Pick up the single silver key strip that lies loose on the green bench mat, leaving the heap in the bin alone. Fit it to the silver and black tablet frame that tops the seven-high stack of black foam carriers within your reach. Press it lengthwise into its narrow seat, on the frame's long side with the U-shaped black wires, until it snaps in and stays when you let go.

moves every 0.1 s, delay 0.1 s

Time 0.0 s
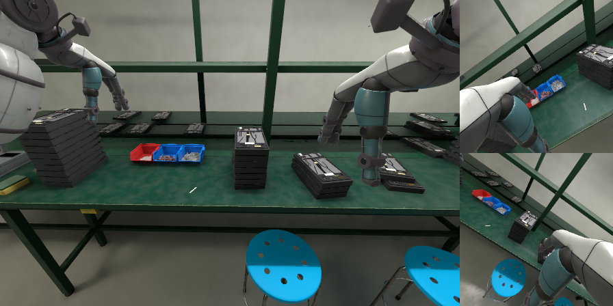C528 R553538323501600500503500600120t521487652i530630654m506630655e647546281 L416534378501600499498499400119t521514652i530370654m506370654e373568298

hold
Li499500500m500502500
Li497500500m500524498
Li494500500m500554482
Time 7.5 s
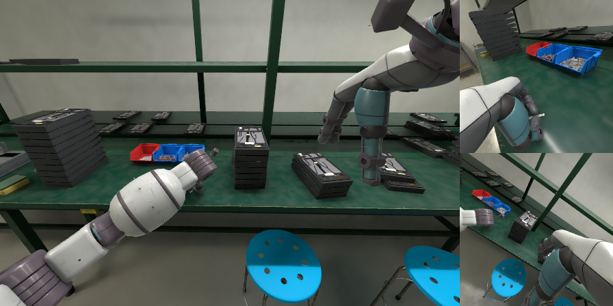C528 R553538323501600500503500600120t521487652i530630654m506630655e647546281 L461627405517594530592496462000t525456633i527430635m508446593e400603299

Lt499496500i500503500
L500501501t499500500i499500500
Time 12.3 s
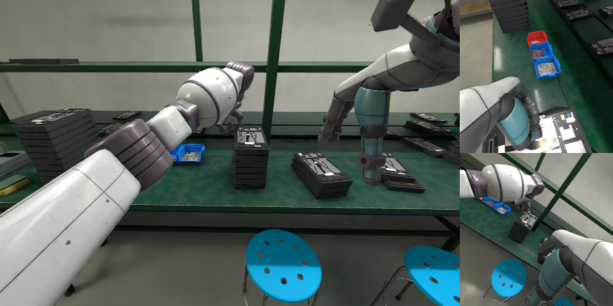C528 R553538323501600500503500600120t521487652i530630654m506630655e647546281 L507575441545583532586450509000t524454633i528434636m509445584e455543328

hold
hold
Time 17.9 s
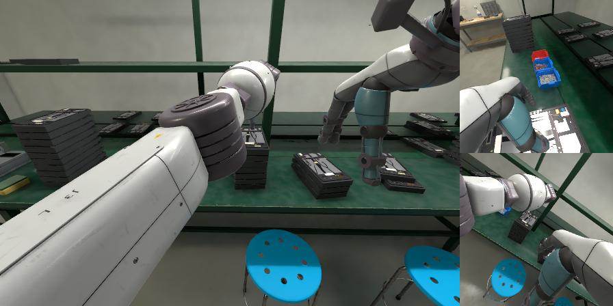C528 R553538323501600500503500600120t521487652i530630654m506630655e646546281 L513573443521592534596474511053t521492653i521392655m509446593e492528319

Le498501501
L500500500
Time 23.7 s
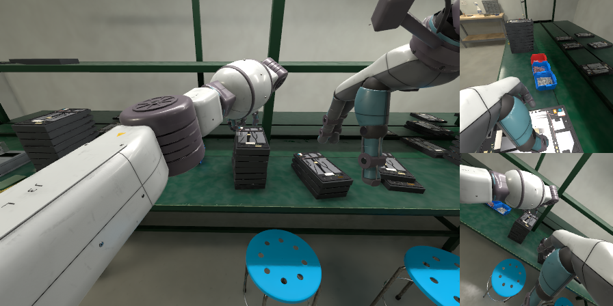C528 R553537323501600500503500600120t521487652i530630654m506630655e647546281 L516568442520588543596474510044t522487652i522400650m509446593e475529324

L494504501498501500500i502509491
L495506501t501494492i502509496
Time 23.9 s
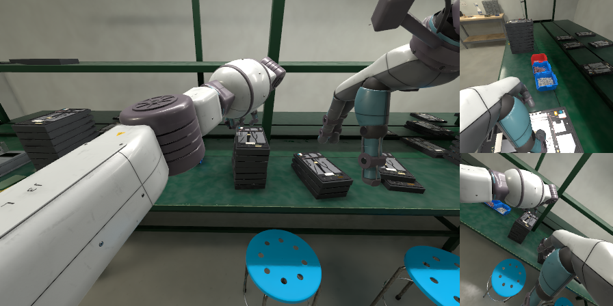C528 R553537323501600500503500600120t521487652i530630654m506630655e646546281 L514568442520589542596474509032t524479641i524407639m509446593e474529324

L496508501499500500500t500492498i501510500
L495509501t499490499i501510500
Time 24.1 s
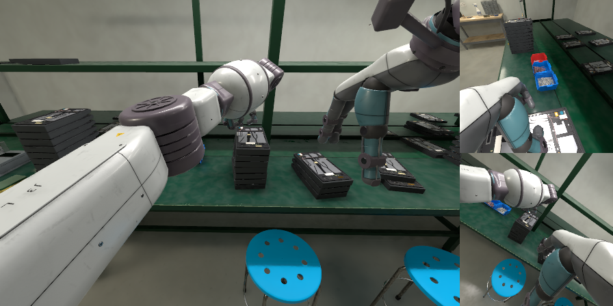C528 R553537323501600500503500600120t521487652i530630654m506630655e647546281 L513570443520589541596474509026t525476634i525412635m509446593e474530324

L496508500i501505500
L497507500t500494500i501505500
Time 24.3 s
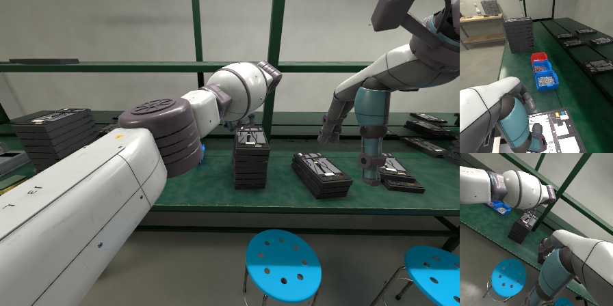C528 R553537323501600500503500600120t521487652i530630654m506630655e646546281 L512572443520589540596474509018t524470633i526419636m509446593e473531325

L498507500t500493500
L499506500t501503500i500503499
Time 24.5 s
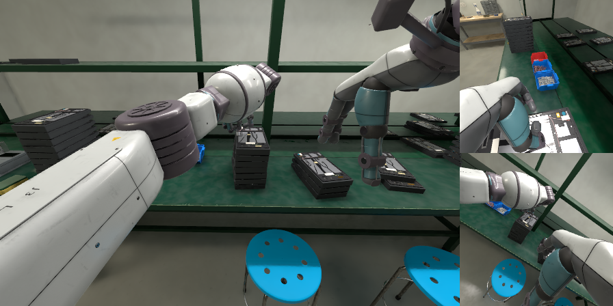C528 R553537323501600500503500600120t521487652i530630654m506630655e647546281 L512573443520589540596474509012t524466633i526421635m509446593e471532325

L499506500t501495497i501510496m500500497
L499504500t500501500i500501500m500500501
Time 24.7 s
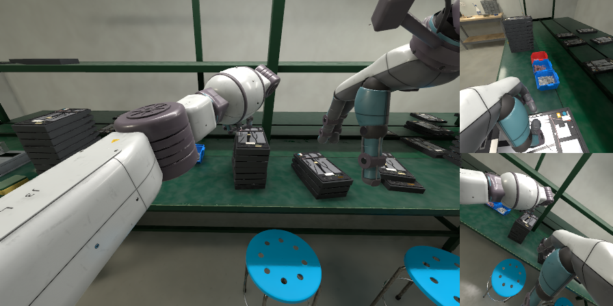C528 R553537323501600500503500600120t521487652i530630654m506630655e647546281 L511575443520589540596474510008t524463633i527423635m509446593e471533325

L500503500t500497500m500500501
Lt499498501i499495502
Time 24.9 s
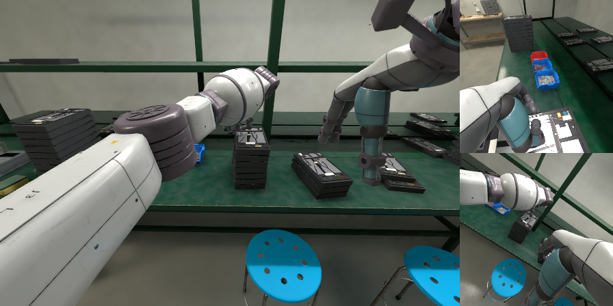C528 R553537323501600500503500600120t521487652i530630654m506630655e647546281 L511576443520589540596474510004t525462632i527429633m509446591e470534325

Lt500495498i500504498m500500499
Lt500498500i500499500m499500500
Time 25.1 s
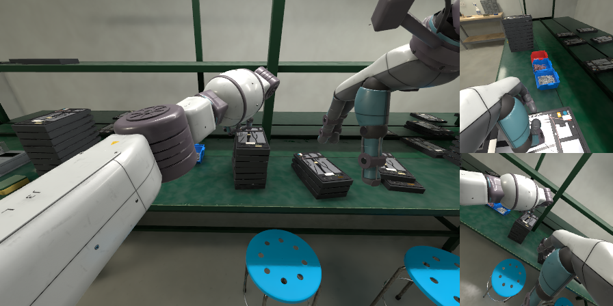C528 R553537323501600500503500600120t521487652i530630654m506630655e647546281 L511576443520589540596474510006t524462633i527425635m509446593e470534325

Lm499500500
Lm500500501
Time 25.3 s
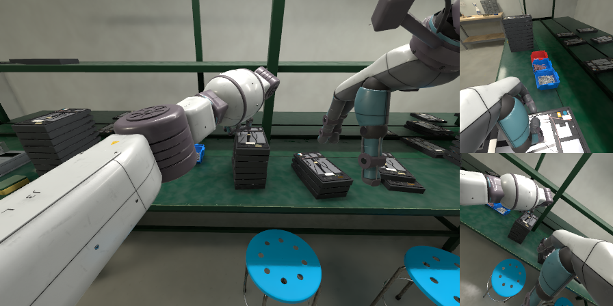C528 R553537323501600500503500600120t521487652i530630654m506630655e647546281 L511576443520589540596474510002t524459632i527427634m509446592e470534325

L499501500t500500501
hold
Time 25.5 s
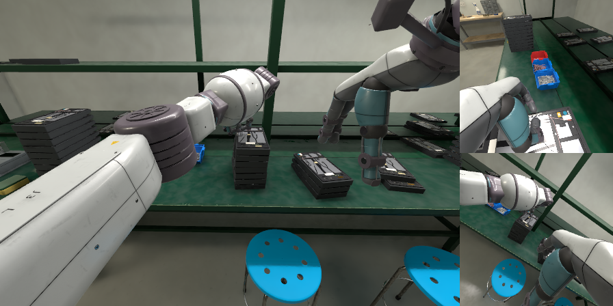C528 R553537323501600500503500600120t521487652i530630654m506630655e647546281 L511576443520589540596474510004t524460633i527424635m508446593e470534325

L499502500
L499503500
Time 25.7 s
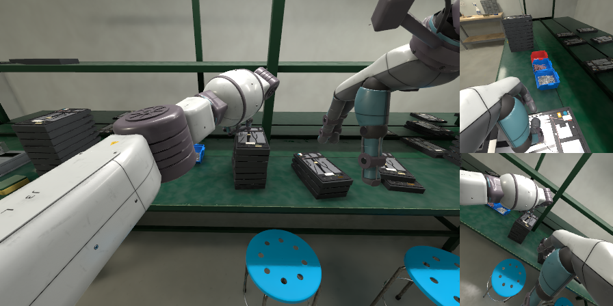C528 R553537323501600500503500600120t521487652i530630654m506630655e647546281 L511576443520589540596474510004t524460633i527424635m508446593e470534326

hold
L500502501
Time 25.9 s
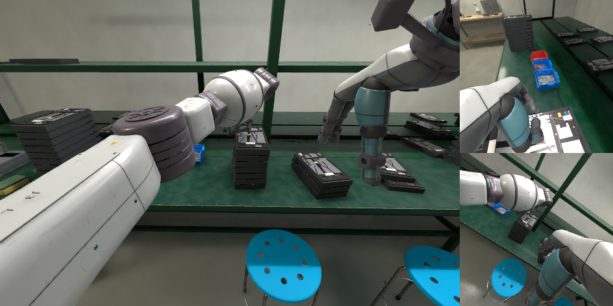C528 R553537323501600500503500600120t521487652i530630654m506630655e647546281 L511577443520589540596474510004t524460633i527424635m509446593e469534326

hold
L500501500
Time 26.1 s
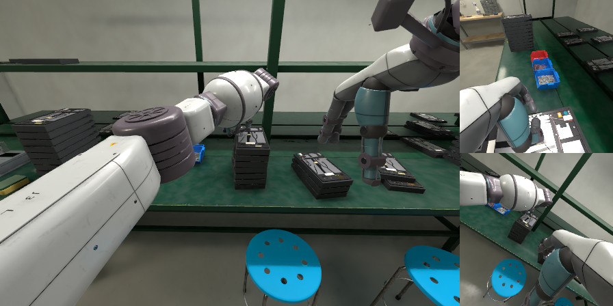C528 R553537323501600500503500600120t521487652i530630654m506630655e647546281 L511577443520589540596474510004t524460633i527424635m509446593e470534326

L500501499
L500502500
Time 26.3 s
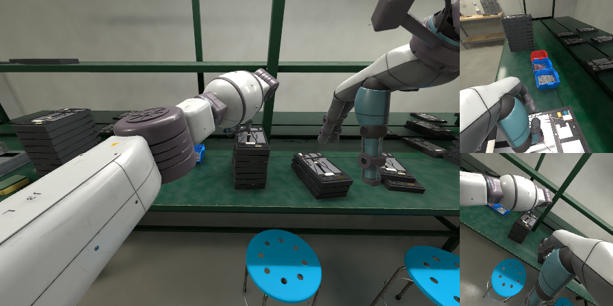C528 R553537323501600500503500600120t521487652i530630654m506630655e646546281 L511577443520589540596474510004t524460633i527424635m509446593e470535326

hold
L500501500
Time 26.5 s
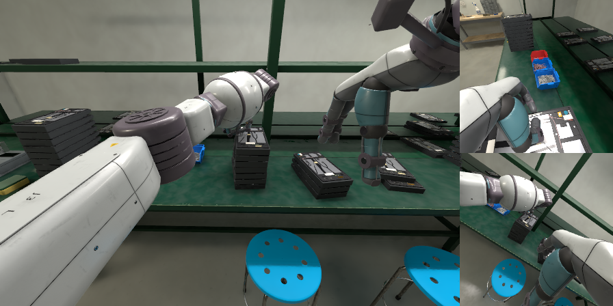C528 R553537323501600500503500600120t521487652i530630654m506630655e647546281 L511578443520589540596474510004t524460633i527424635m509446593e470535326

L500501499
L500502500
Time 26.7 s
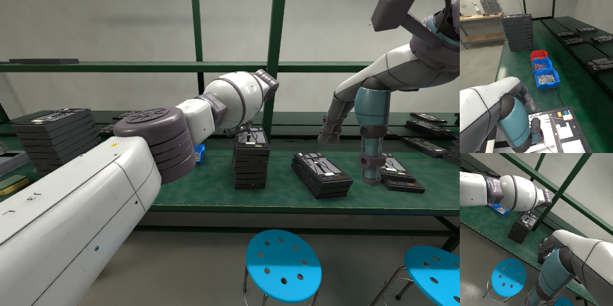C528 R553537323501600500503500600120t521487652i530630654m506630655e647546281 L511578443520589540596474510004t524460633i527424635m509446593e469535326

L500500500
Li499499501
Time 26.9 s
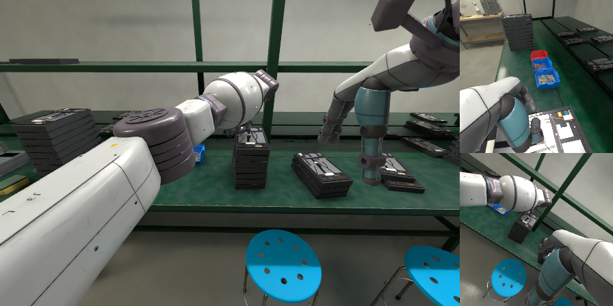C528 R553537323501600500503500600120t521487652i530630654m506630655e647546281 L511578443520589540596474510004t524460633i527424635m509446593e469535326

hold
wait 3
L501500501
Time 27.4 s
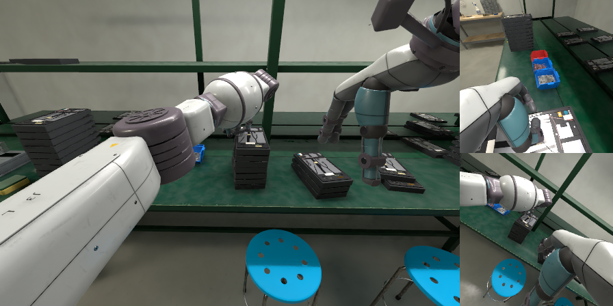C528 R553537323501600500503500600120t521487652i530630654m506630655e647546281 L511578443520589540596474510004t524460633i526424635m509446593e469535326

L502500501
L502500500
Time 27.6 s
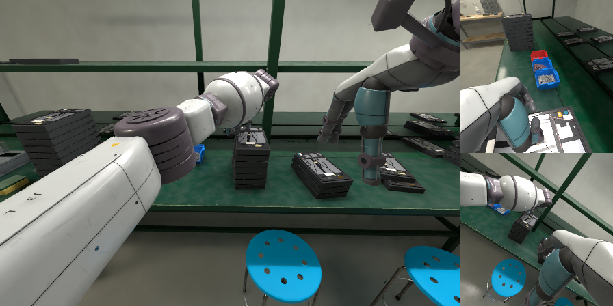C528 R553537323501600500503500600120t521487652i530630654m506630655e647546281 L511578443520589540596474510004t524460633i526424635m509446593e470535326

L502500500
L502500500
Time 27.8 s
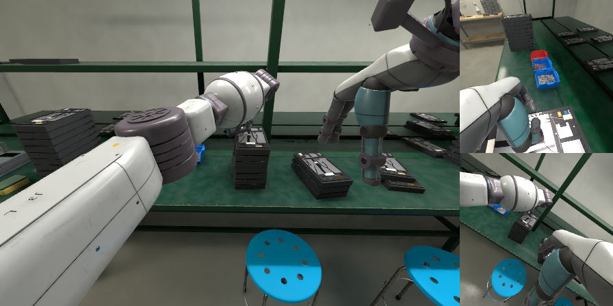C528 R553537323501600500503500600120t521487652i530630654m506630655e647546281 L511578443520589540596474510005t524460633i526423636m509446593e470535326

hold
L502500500
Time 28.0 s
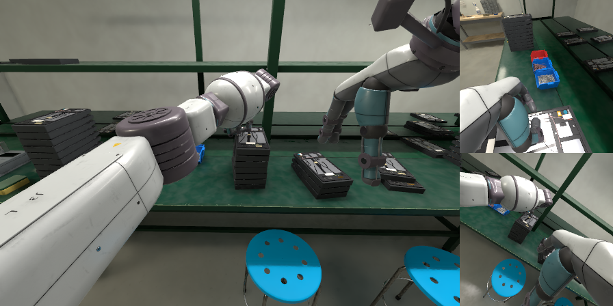C528 R553537323501600500503500600120t521487652i530630654m506630655e647546281 L511578443520589540596474510005t524460633i526423636m509446593e471535325

L501499500i500501500
L501499500
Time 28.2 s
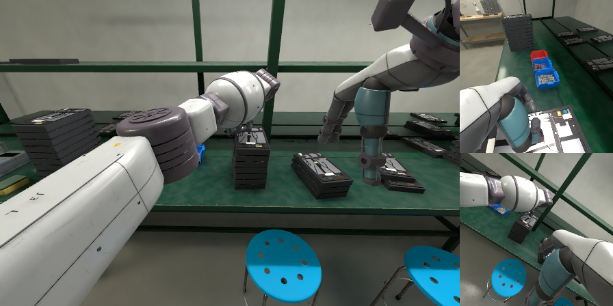C528 R553537323501600500503500600120t521487652i530630654m506630655e647546281 L512578443520589540596474510005t524460633i526423636m509446593e471535325

L501499500
hold
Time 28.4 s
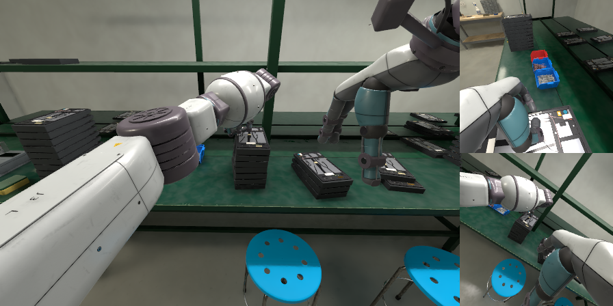C528 R553537323501600500503500600120t521487652i530630654m506630655e647546281 L512577443520589540596474510005t524460633i526423636m509446593e471535325

hold
Li500501499
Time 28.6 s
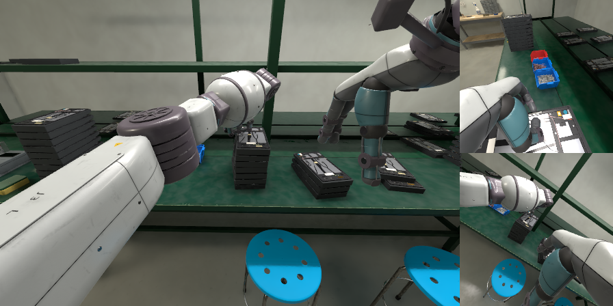C528 R553537323501600500503500600120t521487652i530630654m506630655e647546281 L512577443520589540596474510005t524460633i526423636m509446593e471534325

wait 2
Li500501499
L501499500
Li500502499
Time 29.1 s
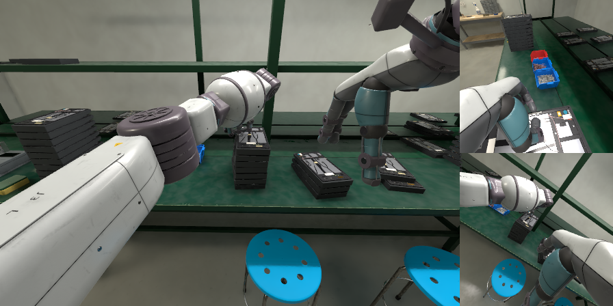C528 R553537323501600500503500600120t521487652i530630654m506630655e647546281 L512577443520589540596474510005t524460633i526423635m509446593e471534325

hold
hold
